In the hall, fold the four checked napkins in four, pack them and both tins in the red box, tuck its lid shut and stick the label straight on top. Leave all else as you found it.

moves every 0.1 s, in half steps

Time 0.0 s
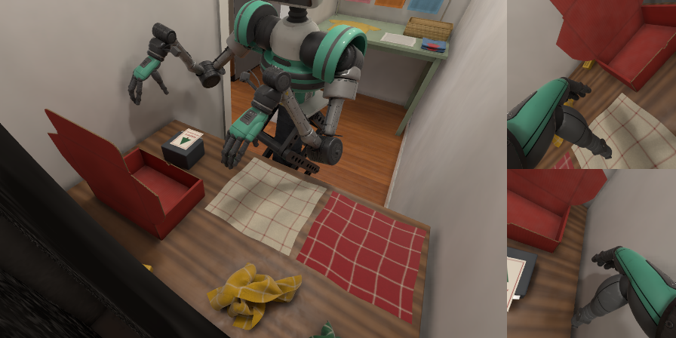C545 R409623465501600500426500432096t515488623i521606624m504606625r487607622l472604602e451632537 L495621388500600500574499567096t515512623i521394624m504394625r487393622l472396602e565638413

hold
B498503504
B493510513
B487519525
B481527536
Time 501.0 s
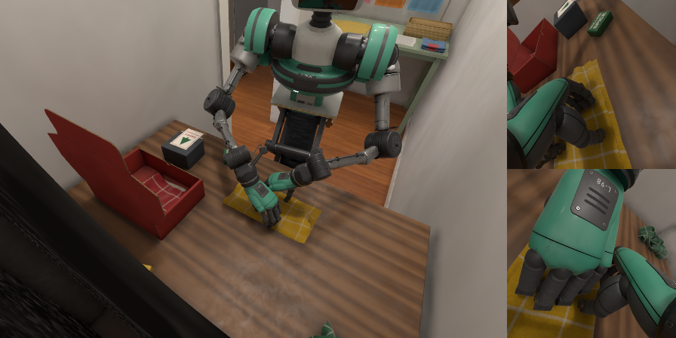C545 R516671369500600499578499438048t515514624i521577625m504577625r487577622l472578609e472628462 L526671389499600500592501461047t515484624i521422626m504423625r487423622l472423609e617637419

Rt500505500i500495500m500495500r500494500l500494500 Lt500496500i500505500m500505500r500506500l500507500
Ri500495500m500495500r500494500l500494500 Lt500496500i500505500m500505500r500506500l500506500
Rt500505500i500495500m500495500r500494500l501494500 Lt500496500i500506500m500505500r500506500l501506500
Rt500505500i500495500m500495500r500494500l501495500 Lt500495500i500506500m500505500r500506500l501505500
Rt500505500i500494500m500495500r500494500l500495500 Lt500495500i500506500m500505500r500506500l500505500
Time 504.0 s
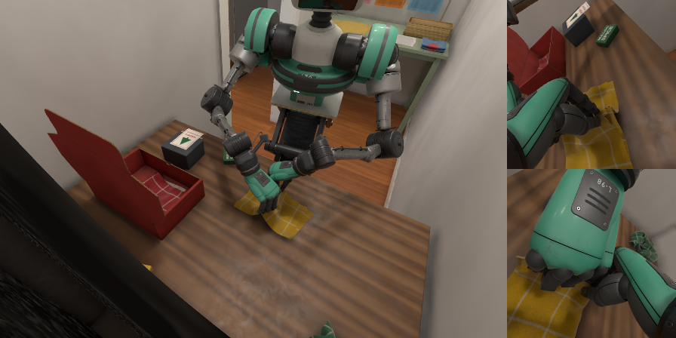C545 R516658369501600499578499437000t516534625i521549625m504550626r487547622l473549609e469625461 L526659389499600500592500461001t514464626i521448626m504449626r487451622l472451609e616634416

hold
hold
L500500500
hold
R500490500 L501490502
R500476500 L501476502
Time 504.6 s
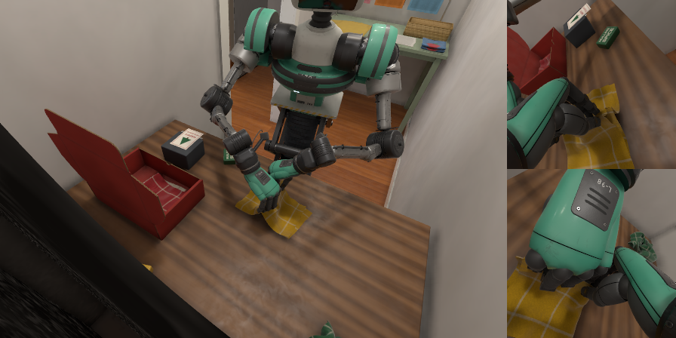C545 R516657369501600500578499438000t516534625i521549625m504550626r487547622l473549609e469624460 L526657389500600500592500461001t514464626i521448626m504449626r487451622l472451609e616633416

R498468501 L500468500
R498468501 L500468500
R500466500 L499468503
R500466500 L499466503
R500466500 L500466500
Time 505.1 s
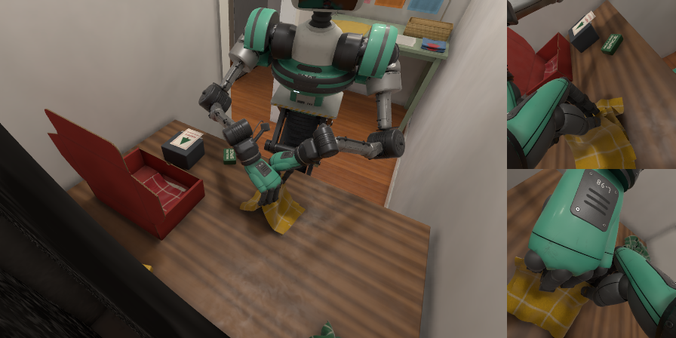C545 R516648369501600499578499438000t516534625i521549625m504550626r487547622l473549609e468622459 L526649389499600500592500461001t514464626i521448626m504449626r487451622l472451609e615631413

R500468500 L502468499
R503468498498498501500 L502468499500498500500
R507470495498494501500 L504470499498494501500
R508472494498492501500 L508472497498492501500
R508472494499492503500 L509472496498492501500
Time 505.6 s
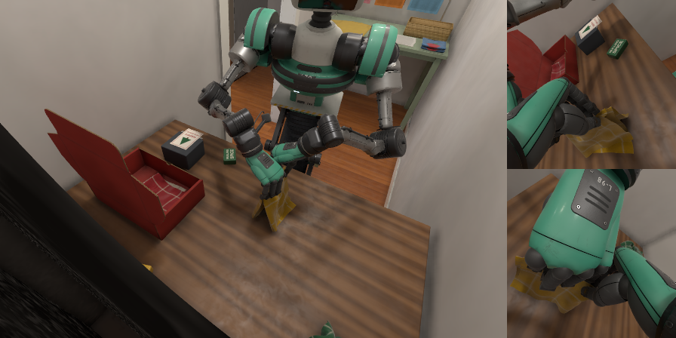C545 R517640368500600498580499440000t517534625i521549625m504550626r487547622l473549609e468618456 L527641388499600499593501465001t514464626i521448626m504449626r487451623l472451609e615629411

R508472494498492504500 L508472497497492499500
R510472493497492502500 L506472498496492501500
R507482495498494501500 L504480499498494501500
R502492499
hold
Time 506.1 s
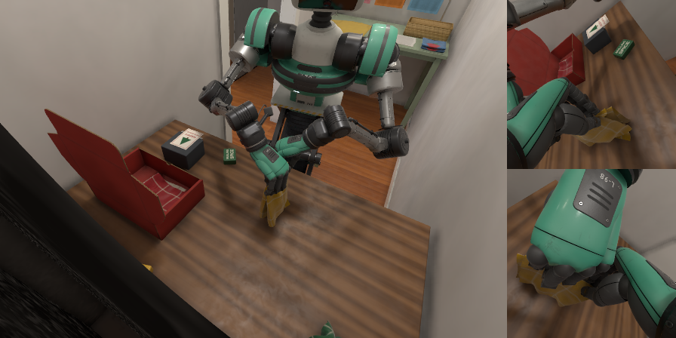C545 R519635367498600497583500445000t517534625i521550625m504550626r487547622l473549609e470615453 L528635387498600497595501469001t514464626i521448626m504449626r487451623l472451609e616628410

hold
R499500498
hold
hold
hold
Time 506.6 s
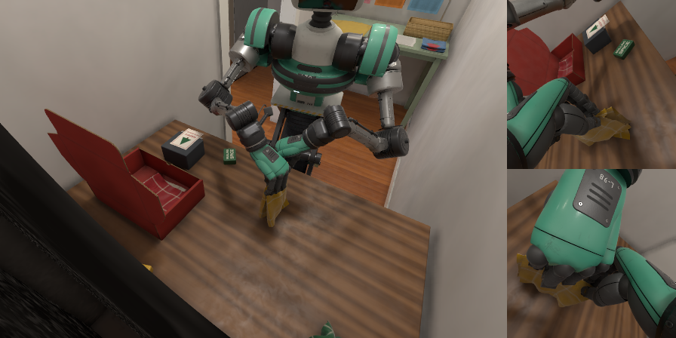C545 R519635367498600497583500445000t517535625i521550625m504550626r487547622l473549609e470615453 L528635387498600497595501469001t514464626i521448626m504449626r487451623l472451609e616628410

hold
hold
hold
hold
hold
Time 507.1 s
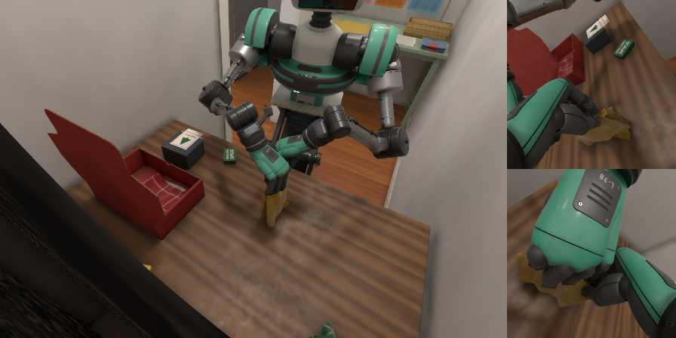C545 R519635367498600497583500445000t517535625i521550625m504550626r487547622l473549609e470615453 L528635387498600497595501469001t514464626i521448626m504449626r487451623l472451609e616628410

hold
hold
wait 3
B502496497
B508486488
B515472476
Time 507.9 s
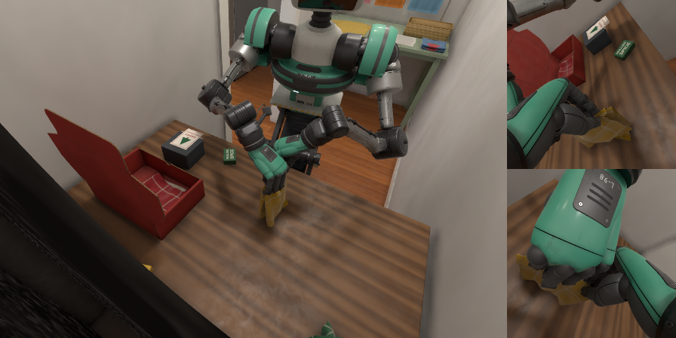C545 R516635368498600497582500443000t517534625i521550625m504550626r487547622l473549609e466615454 L525635387498600497595501468001t514464626i521448626m504449626r487451623l472451609e612628409

B520460466
B523454461
B523455462
B520462467
B514473477
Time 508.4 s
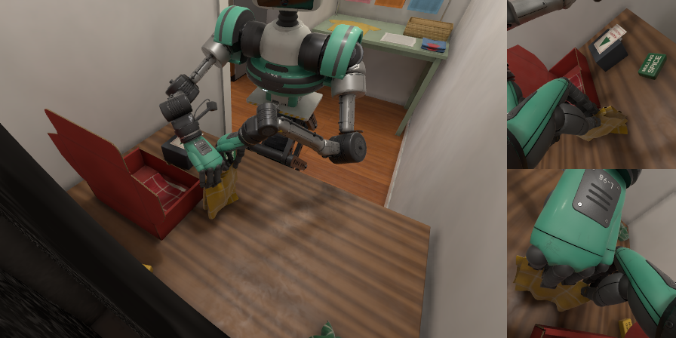C545 R473635373499600498575499433000t517535625i521550625m504550626r487547622l473549609e438615464 L485636391499600497590500456001t514464626i521448626m504449626r487451623l472451609e576628402

B507488489
hold
hold
hold
hold
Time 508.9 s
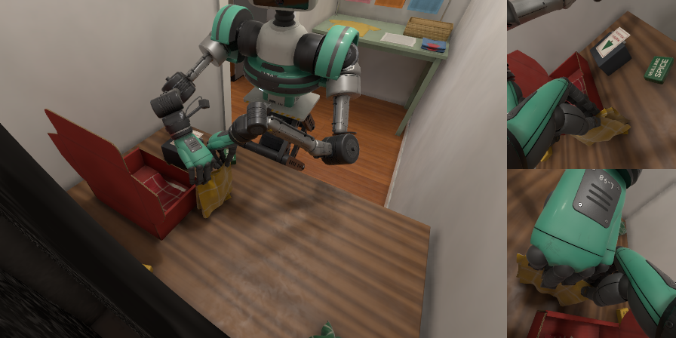C545 R469635374498600498573500432000t517534625i521550625m504550626r487547622l473549609e434615466 L481635392498600497589501454001t514464626i521448626m504449626r487451623l472451609e571628401

hold
hold
hold
hold
hold
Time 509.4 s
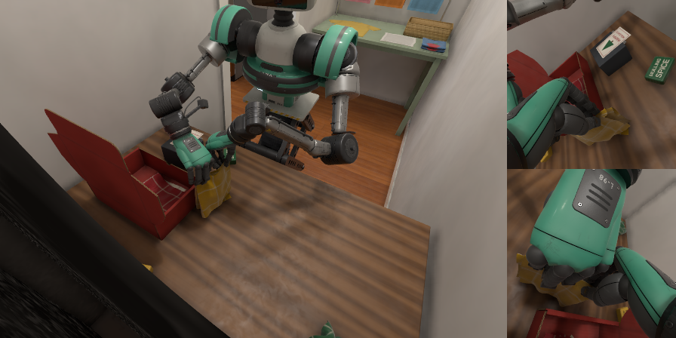C545 R468635374498600498573500432000t517534625i521550625m504550626r487547622l473549609e434615466 L481635392498600497589501454001t514464626i521448626m504449626r487451623l472451609e571628401

hold
R498500501
hold
hold
hold
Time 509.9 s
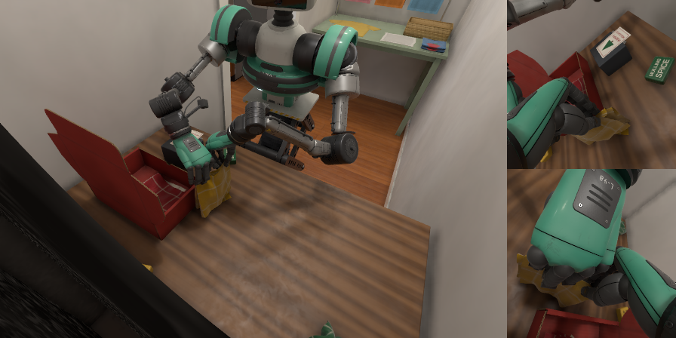C545 R468635374498600498573500432000t517534625i521550625m504550626r487547622l473549609e434615466 L481635392498600497589501454001t514464626i521448626m504449626r487451623l472451609e571628401

R493498478498498501500 L492498481498498501500
R485496457497496502500 L484494460496496501500
R481494448497494502500 L480494450496494501500
R482494449496494505500 L480494450495494503500
R482494449496496505500 L480494450495494503500
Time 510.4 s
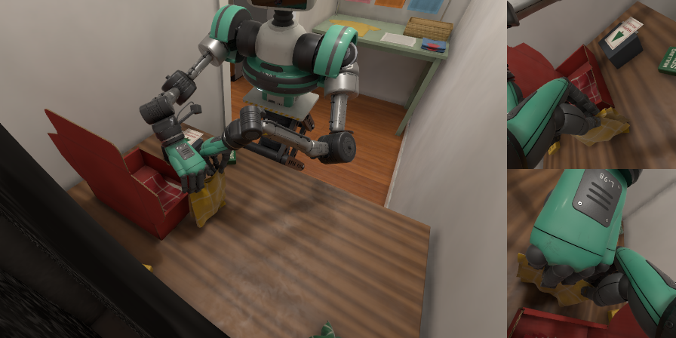C545 R465634364496600496576500435000t517535625i521550625m504550626r487547622l473549609e438610459 L477634383497600495590500457001t514464626i521448626m504449626r487451623l472451609e567625399

R482494449495496503500 L482492452494494502500
R481494448495494503500 L480492450494494502500
R480494453493496505500 L478494454494494502500
R469500480495498503500 L469500480
R457506508 L458506509
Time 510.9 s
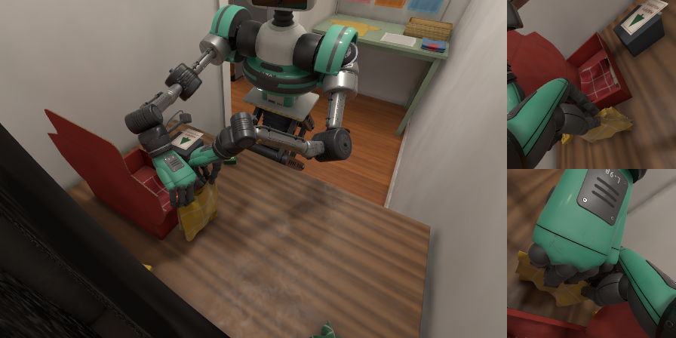C545 R460633353494599492578500438000t517535625i521550625m504550626r487547622l473549609e444600451 L471633372496600491592500461001t514464626i521448626m504449626r487451623l472451609e561620396

R451508524497500502500 L451508524497500502500
R450508527 L450508527
R449510525 L452508526
R451510524499500503500 L454508524497500499500
R453510523 L452508526e473490504
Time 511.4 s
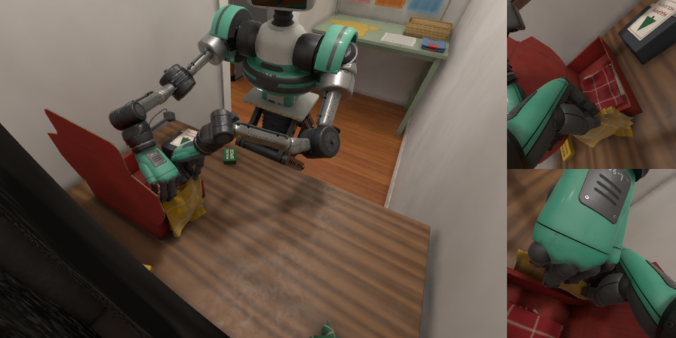C545 R447635359492599490578500437000t517535625i521550625m504550626r487547622l473549609e437604457 L458636378496599489592500461001t514464626i521448626m504449626r487451623l472451609e553619398

R452508526498500501500 L450508527497498502500e477484499
R450508527 L452510526e475488503
R454508524498500501500 L455508523
R471506515 L471506515498500501500
R489502505
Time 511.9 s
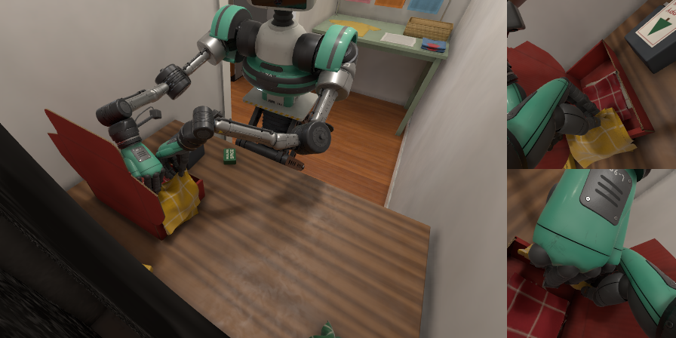C545 R436637364492599489578500437000t517534625i521550625m504550626r487547622l473549609e432606462 L447638383495599487592499462001t514464626i521448626m504449626r487451623l472451609e546617399

hold
hold
L501498502
hold
hold
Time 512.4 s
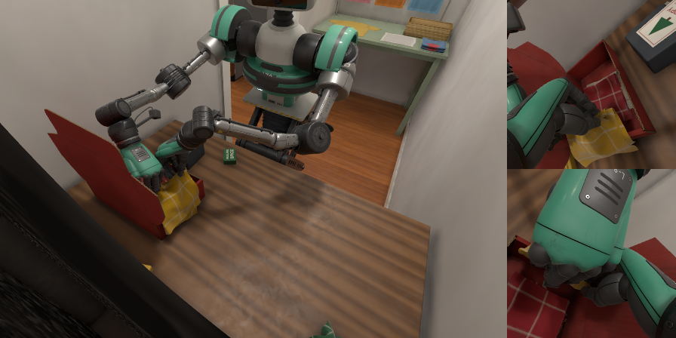C545 R435638364491599489578500438000t517534625i521550625m504550626r487547622l473549609e432606462 L447638383495599487592500462001t514464626i521448626m504449626r487451623l472451609e546617399

L501500502
R501500502
R495508506 L496508505
R485518510 L486518512
R480526514 L480526514
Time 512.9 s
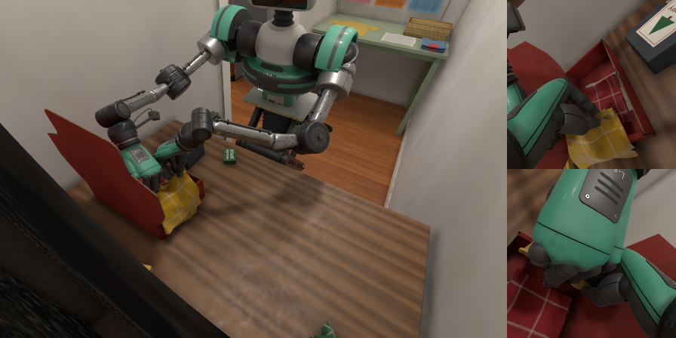C545 R434640365491599489578500437000t517534625i521550625m504550626r487547622l473549609e431607463 L445640385495599487592500462001t514464626i521448626m504449626r487451623l472451609e545617400

R479526515 L479528515
R480526516 L480526516
R480528516 L481526515
R480528516 L480528516
R479528515 L480528516
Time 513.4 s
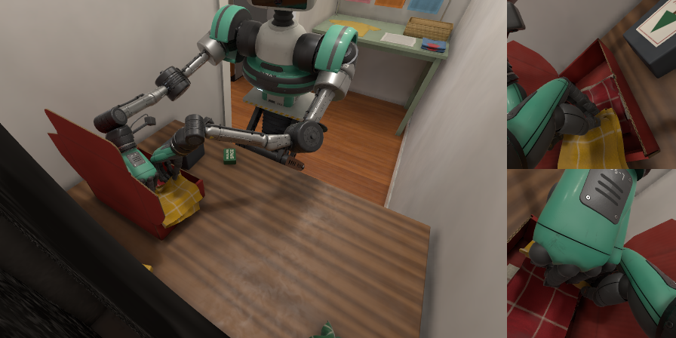C545 R428647369492599489578500438000t517534625i521550625m504550626r487547622l473549609e430610467 L439648388495599487592500462001t514464626i521448626m504449626r487451623l472451609e542619403

R479528515 L480526516
R479526515 L480526514
R479522515 L480526514
R480520514 L479522515
R480518514 L479518515
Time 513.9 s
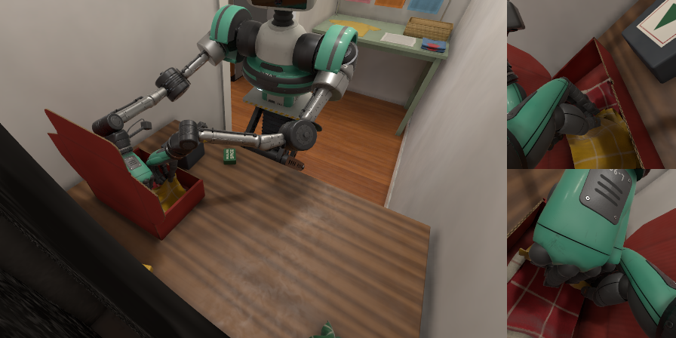C545 R423654372492599489578500437000t517534625i521550625m504550626r487547622l473549609e429612469 L434654392495599487592500462001t514464626i521448626m504449626r487451622l472451609e538619406

R479518515 L479516515e485494506
R479518515 L479518515e487486499
R479518515 L479518515e488482496
R477516513 L479516515e486482497
R477516513 L479516515e484482499
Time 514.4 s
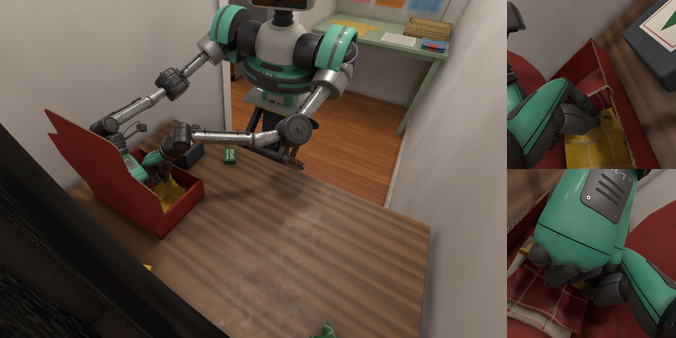C545 R417658376492599489578500437000t517534625i521550625m504550626r487547622l473549609e427613472 L428658395495599487592499462001t514464626i521448626m504449626r487451622l472451609e534616407

R477514513 L477514516e483482500
R474512515 L474512515e480480502
R472508516 L474510518e477478506
R472508516 L474508518e477476509
R475508517 L474506518e474478511
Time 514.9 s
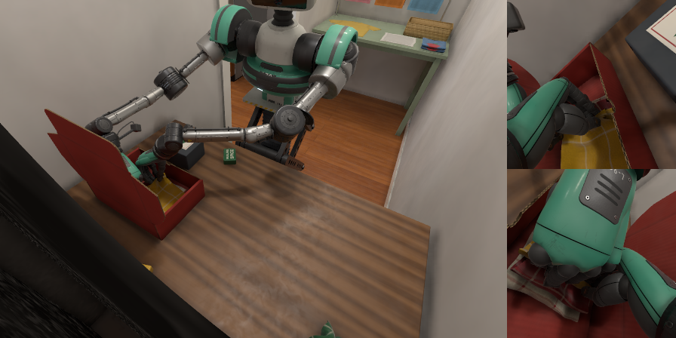C545 R410661380492599489578499437000t517534625i521550625m504550626r487547622l473549609e426613474 L421662399495599487592499462001t514464626i521448626m504449626r487451622l472451609e528610408

R475510517 L475508517e473480514
R481506511 L481506511e481486511
Le491492504
hold
hold
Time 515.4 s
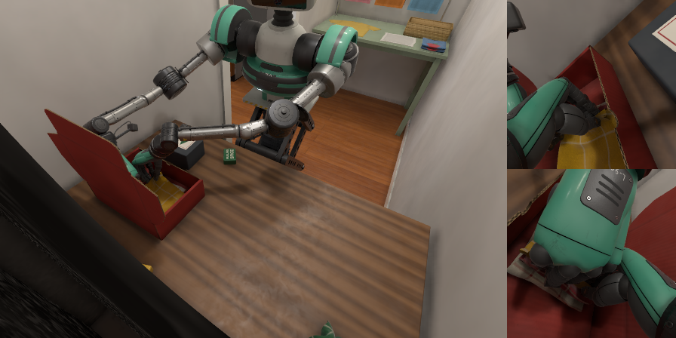C545 R407662382492599489578500437000t517534625i521550625m504550626r487547622l473549609e425613474 L418663401495599487592500462001t514464626i521448626m504449626r487452622l472451609e524607410

L501500502
hold
hold
Rt499513496i499494498m500499499r500502500l499502500 Lt502486495i500507497m500502498r500500499l499498501
Rt499501498i500510502m500511500r500508501l497511502 Lt501499498i501494501m499491500r500493500l497489502
Rt498485499i500523501m500525501r499524502l497525502 Lt501516499i501480501m499477501r499476501l499473501
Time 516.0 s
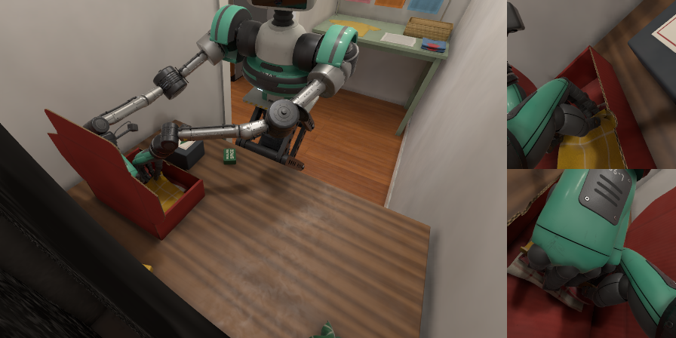C545 R407662382492599489578500437005t516536624i521554627m504557626r487553622l470556611e425613474 L418663401495599487592500462005t514464625i521445627m504443626r487447622l470444611e524607410

Rt499478500i500526501m500525501r500531501l501528500 Lt501523499i500473499m500474500r499475500l501472500
Ri500520499m500515499r501523499 Li499476499m500483499r501483499
Ri500512498m500508498r501510498l502510498 Li499489499m500492499r502491499l502491498
Rr500503499l501504499 Lm500497499r501493499l501496499
hold
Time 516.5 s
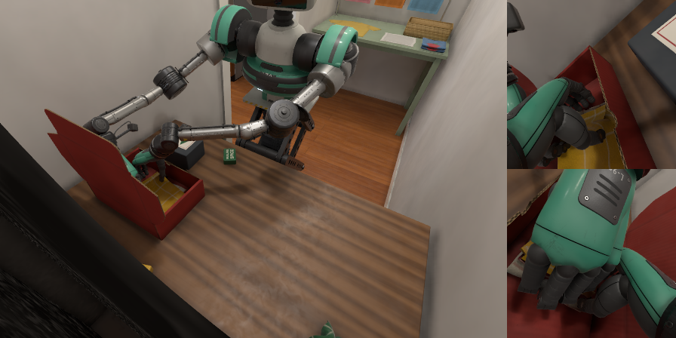C545 R407662382492599489578500437051t515514625i521580625m504580625r487580622l472582609e425613474 L418663401495599487592500462052t515487624i521419626m504420625r488421622l472418609e524607410

Rr500501500
Lr500499500
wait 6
R500482500 L502480499
R502464499 L502464499e506476481
R502454499 L502454499e506464477
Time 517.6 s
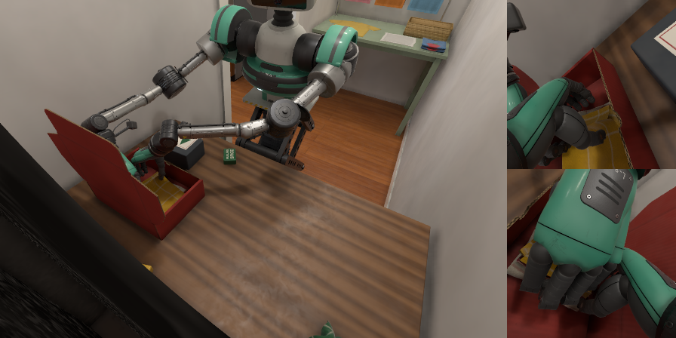C545 R407659382491599489578500437052t515513625i521580625m504580625r487581622l473582609e425612475 L418659401495599487592500462052t515487624i521420626m504419625r487419621l472417609e525605408

R504458499 L506456498e509464474
R509456496501502497500 L525454487504492502500e534470457
R514456493499504496500 L546454476506484505500e560480442
R518452490498506494500 L558452468508478504500
R520454491497506492500 L559454466508478504500
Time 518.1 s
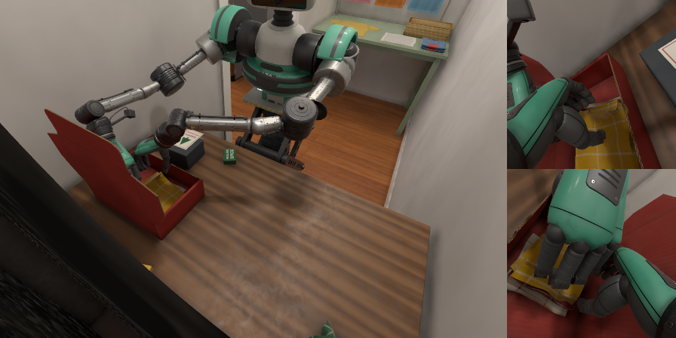C545 R410647380494599489576497435052t515513625i521580625m504580625r487581622l473582609e423610475 L426648397494599489596503471052t515487624i521420626m504419625r487419621l472417609e536598396

R519454492497506492500e493488500 L558452468508478504500
R517458493498506494500 L553456471508480504500
R511474495499504496500 L534472482504488502500
R505490497
hold
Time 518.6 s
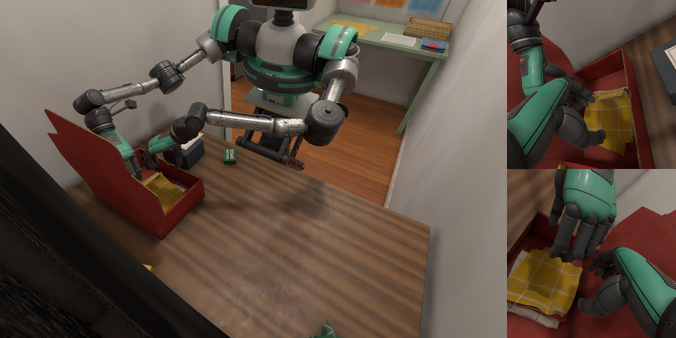C545 R414639379498599487573493433052t515513625i521580625m504580625r487581622l473582609e422608475 L437639391492599492599507485052t515487624i521420626m504419625r487419621l472417609e548596390

hold
hold
hold
B500504500
B500515500
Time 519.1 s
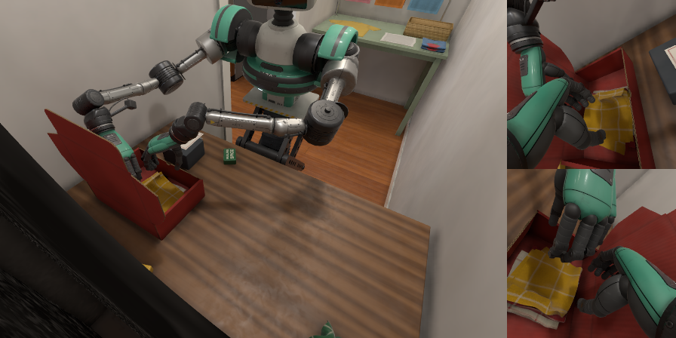C545 R414639378498599487573492433052t515513625i521580625m504580625r487581622l473582609e423608474 L437639391492599492599507485052t515487624i521420626m504419625r487419621l472417609e549596390

B501530499
B501543499
B501550499
B501551499
B501546498
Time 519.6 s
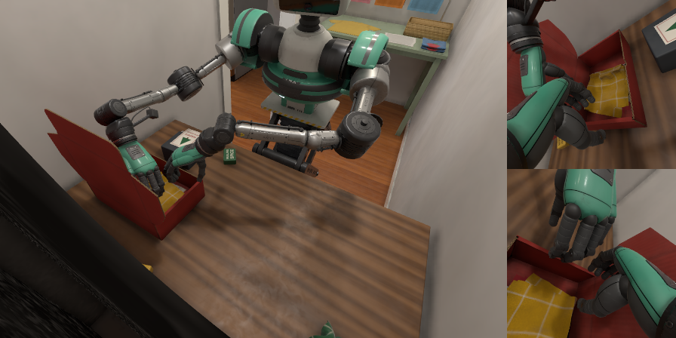C545 R435639365498599488573493432052t515513625i521580625m504580625r487581622l473582609e441608463 L458639378492599493599507484052t515487624i521420626m504419625r487419621l472417609e567596378

B501536499
B501521499
hold
hold
hold
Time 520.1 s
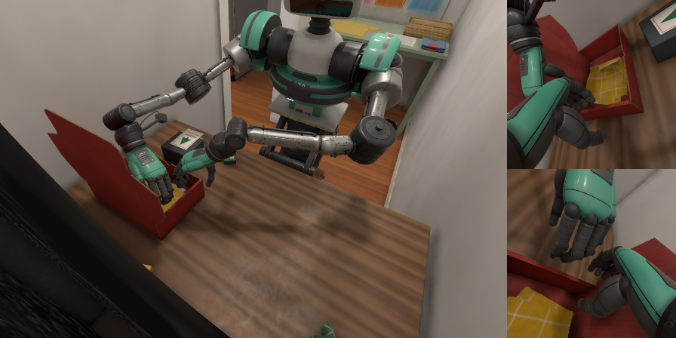C545 R439639362498599487573493432052t515513625i521580625m504580625r487581622l473582609e450608458 L463639375492599492598507484052t515487624i521420626m504419625r487419621l472417609e575596373

hold
hold
L503498498
hold
hold
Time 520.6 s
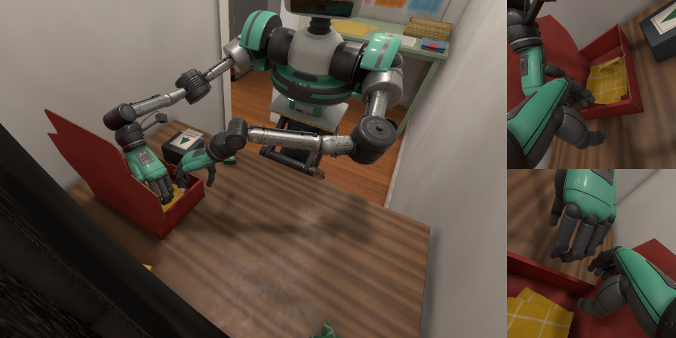C545 R440639362498599487573493432052t515513625i521580625m504580625r487581622l473582609e450608458 L463639374492599492598507484052t515487624i521420626m504419625r487419621l472417609e575596373

hold
hold
hold
Le497530509
Le492558520
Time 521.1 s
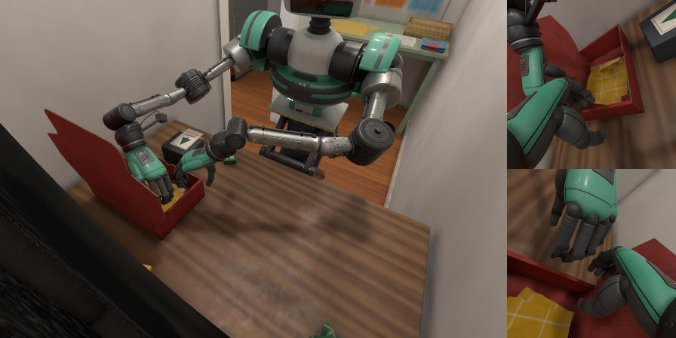C545 R440639362498599487573493432052t515513625i521580625m504580625r487581622l473582609e450608458 L463639374492599493598507484052t515487624i521420626m504419625r487419621l472417609e575598373

Le489570530
Le485566535
Le481564540
L502502499e477560545
Le475556551
